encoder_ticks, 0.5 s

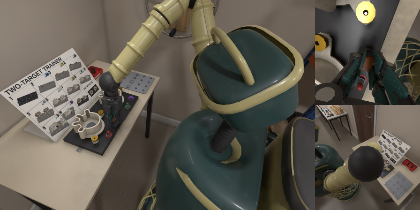R joints 149 22 37 131 -51 -47 144, 521 -69 70, 0 0 -100, -98 -22 0, 17. Torso joints 420. Base. Camera 101 324 737, 31 -64 -70, -85 -51 9
3741,2295,2474,3534,1469,1515,3684,17,420,0,0,2048

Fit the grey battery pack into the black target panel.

3737,2290,2469,3535,1465,1523,3686,0,420,0,0,2048
